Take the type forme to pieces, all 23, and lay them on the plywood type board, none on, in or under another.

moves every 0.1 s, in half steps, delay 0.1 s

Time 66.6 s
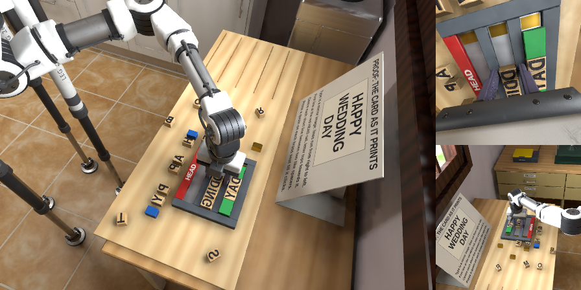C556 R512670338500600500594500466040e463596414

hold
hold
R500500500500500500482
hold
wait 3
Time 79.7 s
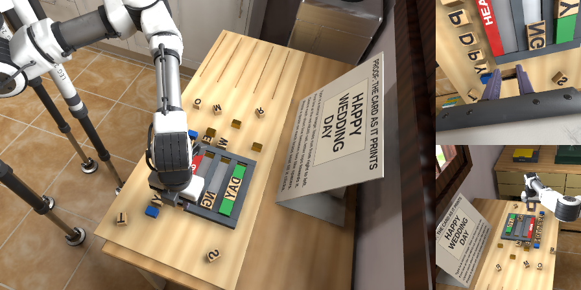C556 R486662316501600500594499466029e466587403

R480512485e506506488
Re502504496
hold
hold
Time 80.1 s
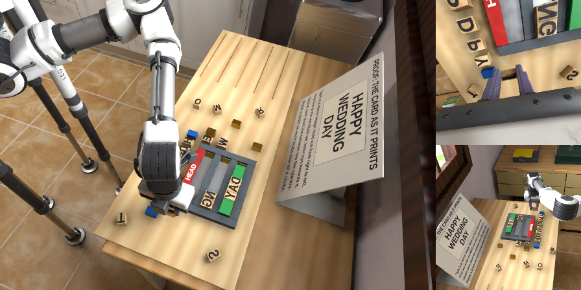C556 R482664313500600500594500466029e467588400

R501526502
R501550502
R500552500
R500530500500500500515e503510495
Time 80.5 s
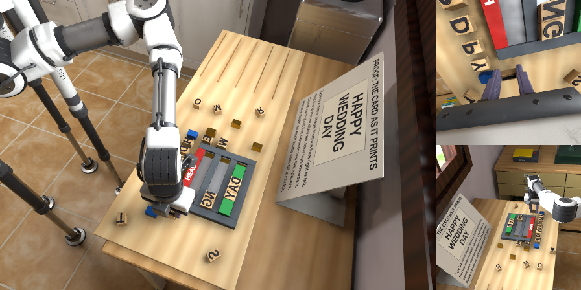C556 R482672313500600500594500466029e468593400

R500512500500500500511
R500502500
hold
hold
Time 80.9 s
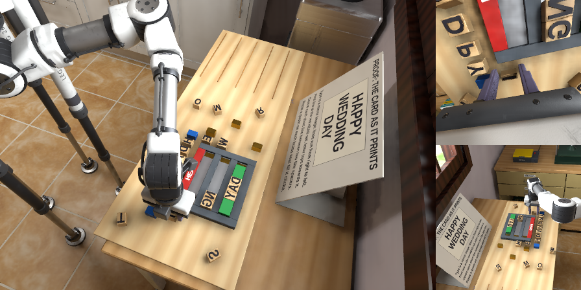C556 R482673313500600500594500466044e469592400

hold
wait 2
R500484500
R504466502
R520456509
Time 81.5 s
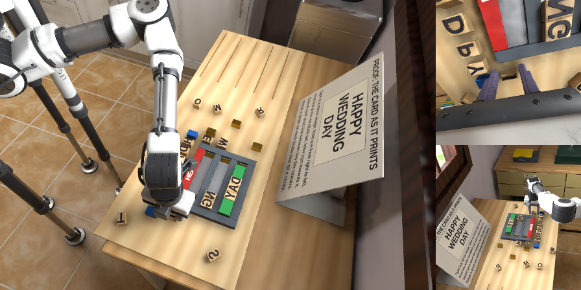C556 R482672313500600500594500466040e468592400

R539458520
R561472531e491490520
R574486538e492498522
R581496543e495506517
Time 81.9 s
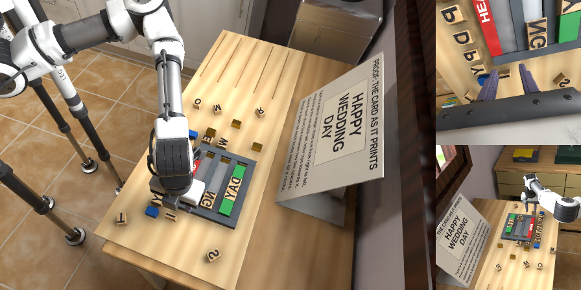C556 R489664316500600500594500466040e467589403

R580500541e497512515
R562506532e501514507
R542512520e503512500
R519522508500500500500e501510502
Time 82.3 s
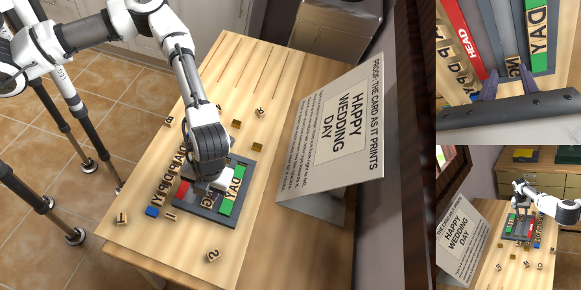C556 R504664324500600500594500466040e466591405

R507528502
R500526500
R500518500
R500510500
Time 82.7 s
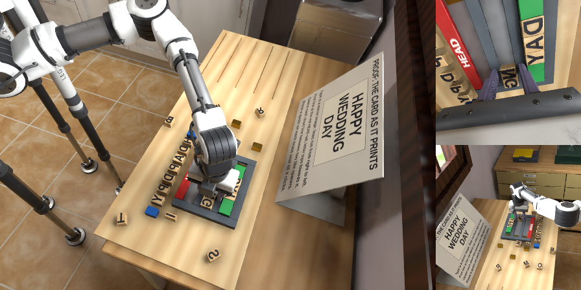C556 R507669325500600500594500466040e467594405

hold
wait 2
R500500500500500500482
hold
hold
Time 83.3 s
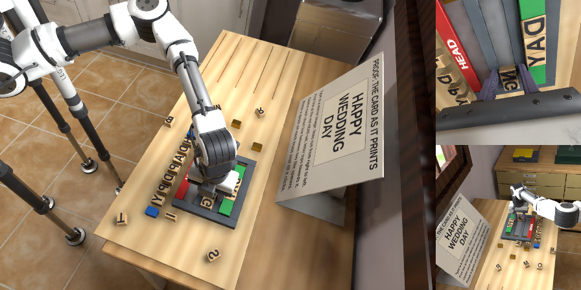C556 R507670325500600500594500466040e467595405

hold
hold
hold
R500492500
R500482500500500500490
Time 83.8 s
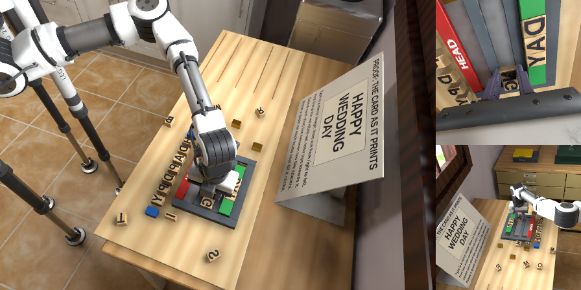C556 R507670325500600500594500466029e467595405

R497470503
R492462506
R476466496
R453476471e498478491
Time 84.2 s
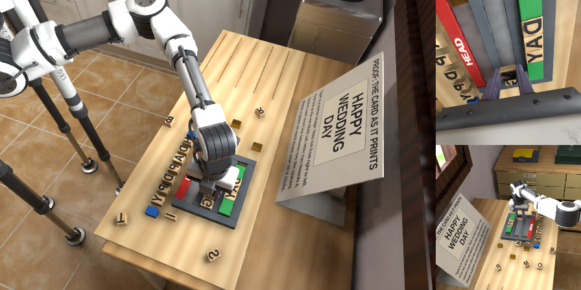C556 R506665326500600500594500466029e466592406

R437488451e504480479
R429496441e507482471
R429500441
R428500440
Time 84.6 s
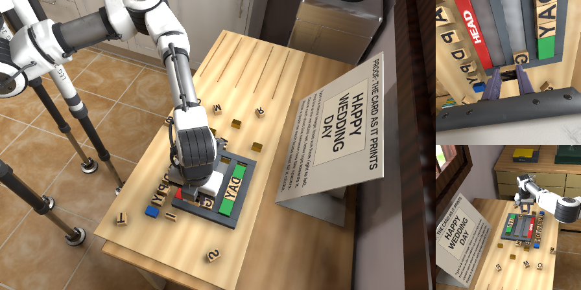C556 R495662318500600500594500466029e467588403

R435506445
R443516451
R461518467e509504472
R479510484e503498485
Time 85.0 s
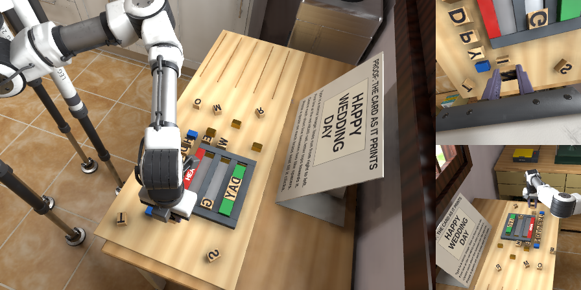C556 R482663307500600500594500466029e469588395

hold
R500500500
hold
R502506499
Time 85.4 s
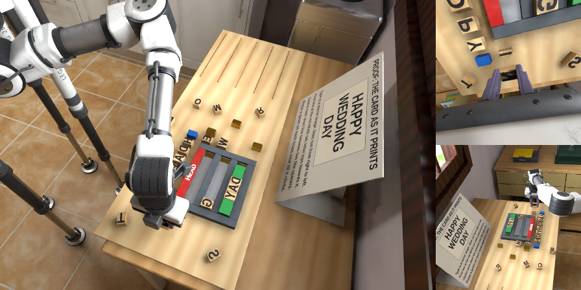C556 R479664305500600500594500466029e469588393

R500528500
R500548500
R500548500
R500530500499500498515
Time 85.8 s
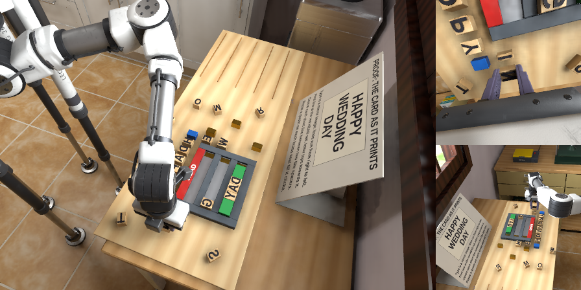C556 R480672305500600500594501466029e471592393

R500512500499500498511
hold
hold
hold
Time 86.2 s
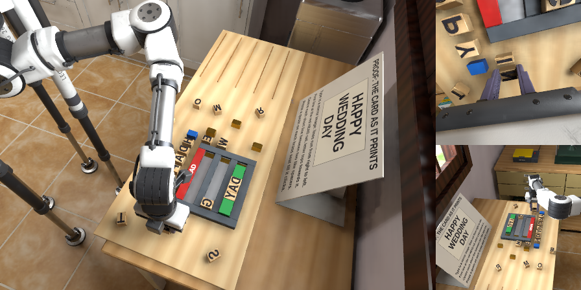C556 R480673305500600500594500466043e471593393

hold
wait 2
R500482500
R504466502e494476502
R519454511
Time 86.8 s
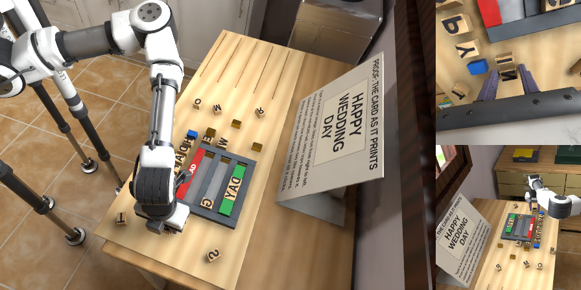C556 R480672305500600500594500466040e471593393

R538458521
R560472536
R576486546
R586496552e493504526
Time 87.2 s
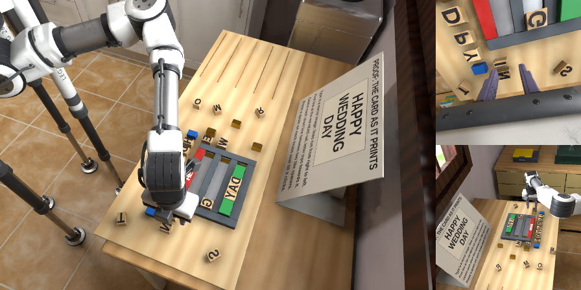C556 R488664310500600500594500466040e468590398

R584500550
R565506540
R543512524
R522522511
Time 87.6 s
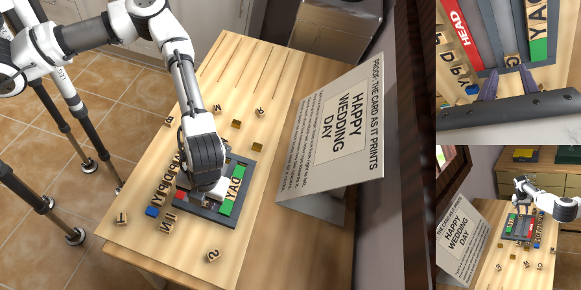C556 R503664319500600499594500466040e468592401

R508528504
R500526500
R500518500
hold
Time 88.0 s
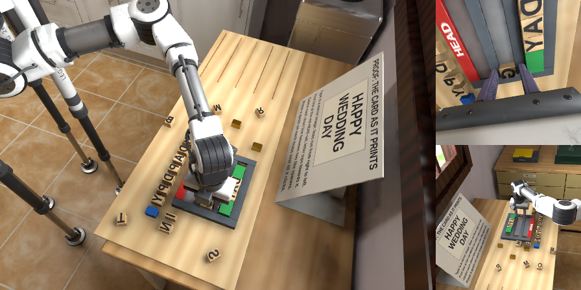C556 R505669320500600500594500466040e468595401

R500504500
hold
hold
R500500500500500500482
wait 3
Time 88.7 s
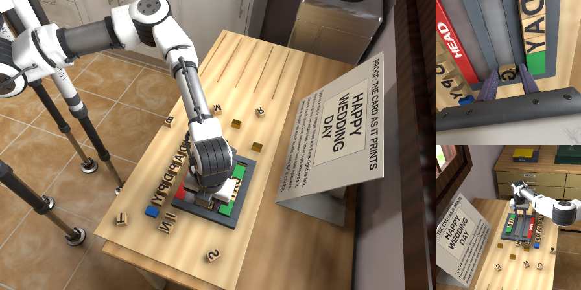C556 R505670320500600500594500466040e469595401

hold
hold
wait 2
R500494500
R500482500500500500490
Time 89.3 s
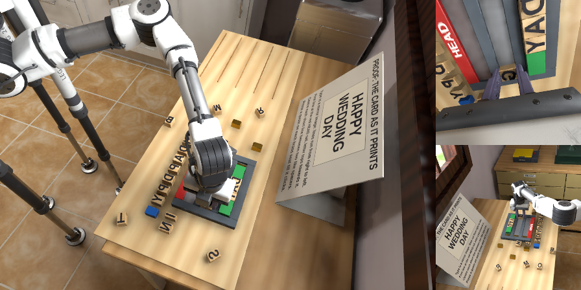C556 R505670320500600500594500466029e469595401

R497470503
R492462506e492474506
R480466488e497472493
R465476451
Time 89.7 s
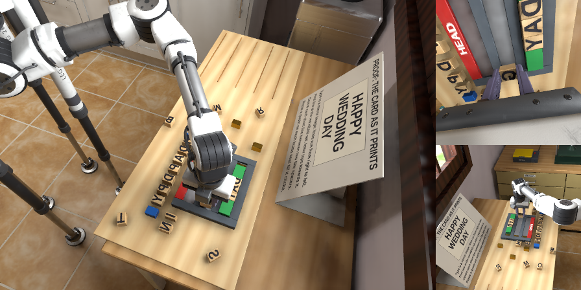C556 R504664320500600500594500467029e467590402

R453488420
R450496407
R452506412e517500429
R457516424e514502435
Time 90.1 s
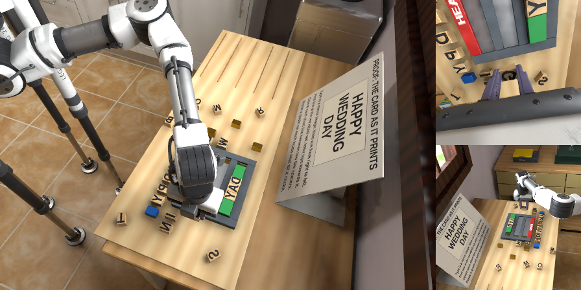C556 R496662307500600500594500466029e470590393

R470518447500500500500
R486512473
hold
hold
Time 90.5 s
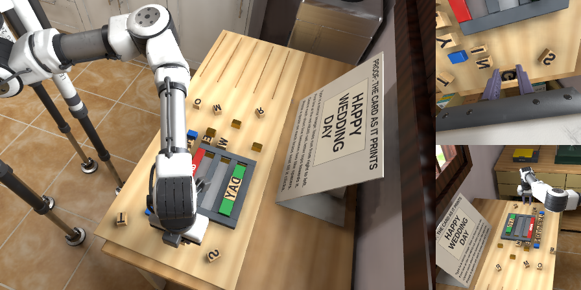C556 R490665296500600500594500466029e472591384

hold
R500526500
R500550500
R498552501
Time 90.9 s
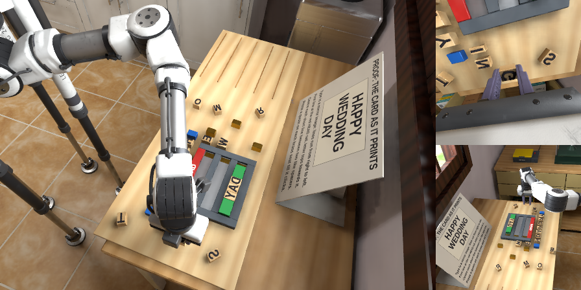C556 R490666296500600500594500466029e472592384

R500530500500500500514
R500512500500500500511
hold
hold
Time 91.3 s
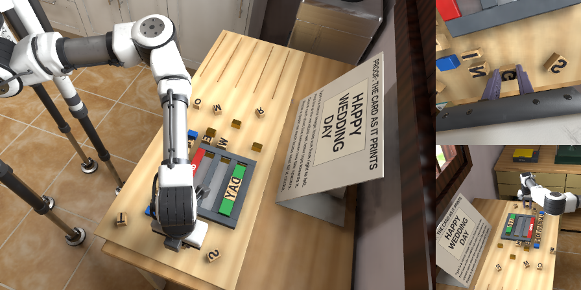C556 R490673296500600500594500466034e473596383

hold
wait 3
R500482500
R503464503e495478507
R514454517e493472516
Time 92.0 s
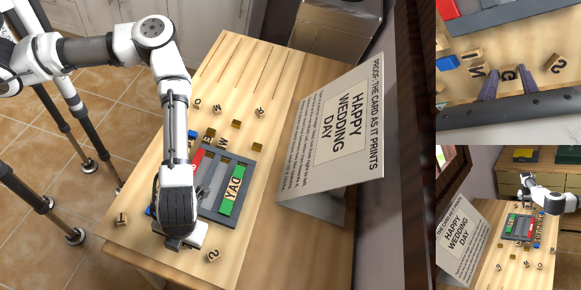C556 R490671296500600500594500466040e473594383

R526458535e490474532
R544470557e488484546
R555484571e487494554
R561496579e487502557
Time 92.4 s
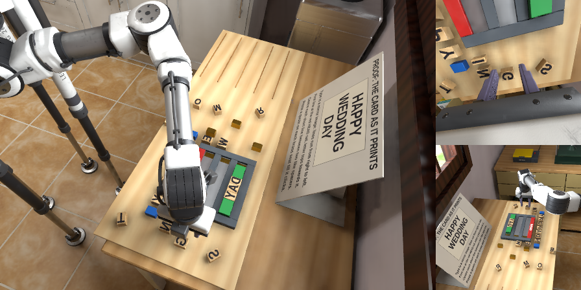C556 R494664302500600500594500466040e471591389

R561500579e487504551
R563502581e486506550
R563500581e487506544
R563500581e487506538
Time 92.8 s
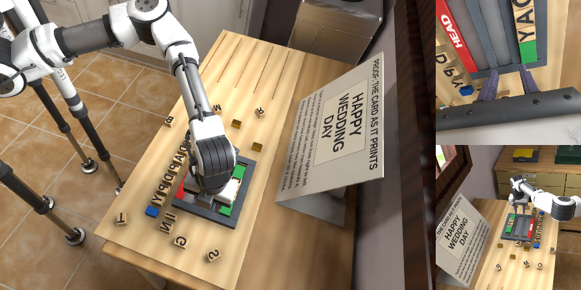C556 R507664318500600500594500466040e469591399

R561500579e488508536
R561502579e488510533
R560502577e492510525
R546506560e494508518
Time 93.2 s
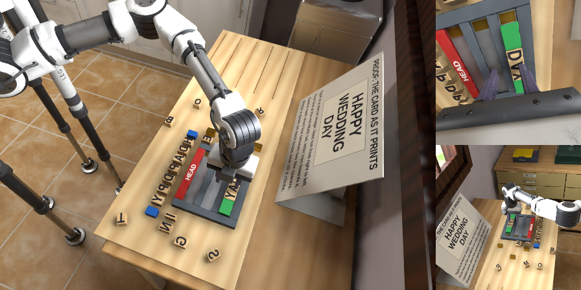C556 R519664334500600500594500466040e466593406

R531512539
R514522517
R505528506
R500526500
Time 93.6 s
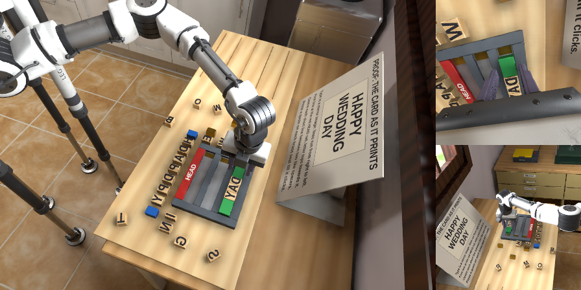C556 R527666343500600500594500466040e466595409

R500518500
R499510498
hold
hold
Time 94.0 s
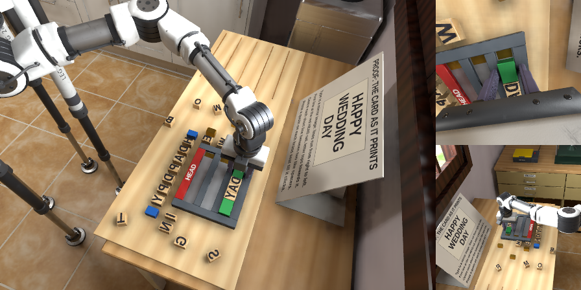C556 R527670343500600500594500466040e466598409

R500500500
hold
R500500500500500500482
hold
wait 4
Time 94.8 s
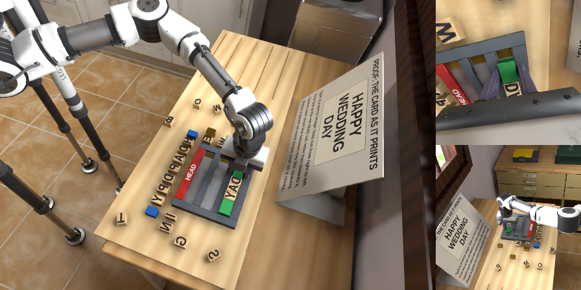C556 R527670343500600500594500466029e466598409

hold
hold
R500494500500500500490
R501482502
R498470504
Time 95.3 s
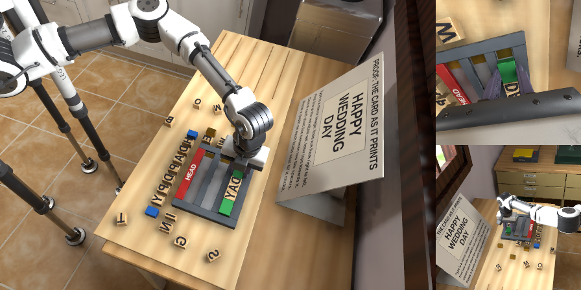C556 R527669343500600500594500466029e466598409

R492462506
R492466522e485474520
R502476553
R509488578
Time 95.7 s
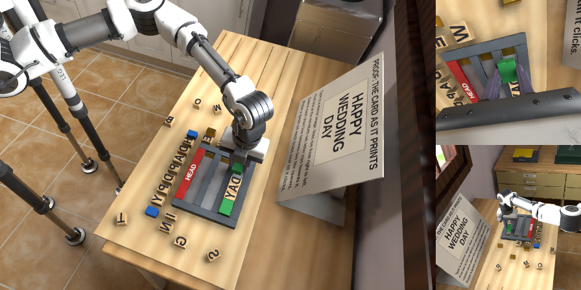C556 R526663346500600500594500466029e464594411

R513496590
R511506584e474500541
R509516572
R507518551
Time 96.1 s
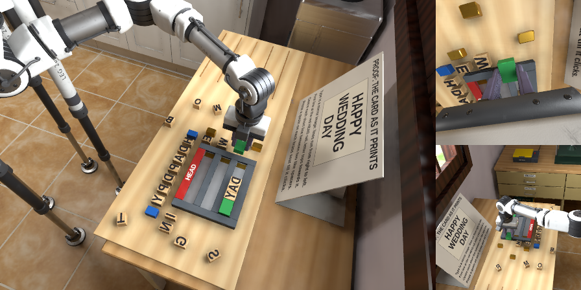C556 R528663363500600500594500466029e459594420

R504512525
hold
hold
hold
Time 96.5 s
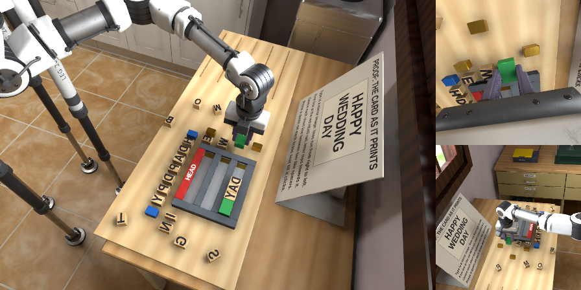C556 R529665368500600500594500466029e458595423

hold
R500526500
R500550500
R500552500
R500530500500500500515
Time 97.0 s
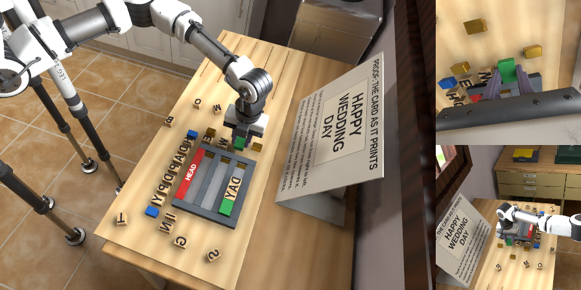C556 R529671368500600500594500466029e458599423

R500512500500500500511
hold
hold
hold
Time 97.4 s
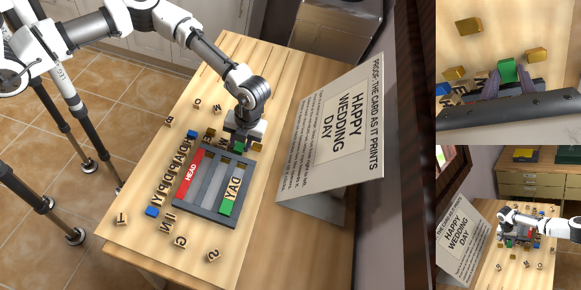C556 R529674368500600500594500466040e459600423

hold
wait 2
R500482500
R499464496e496474498
R496454480
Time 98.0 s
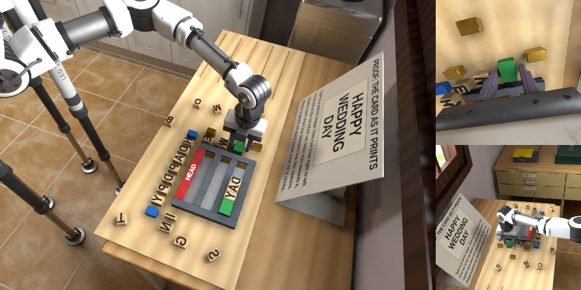C556 R529670367500600500594500466040e458598423

R493458457
R489470426
R488484402
R484494392e533492440
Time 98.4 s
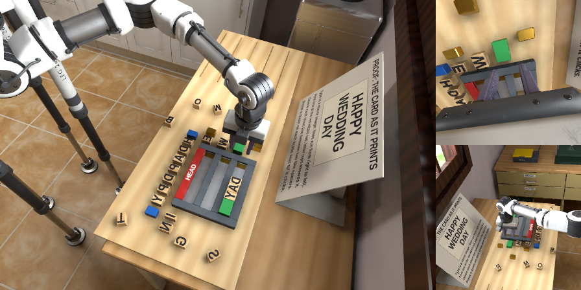C556 R527664357500600500594500466040e460595419

R485500396
R489504419
R492512445
R497522474
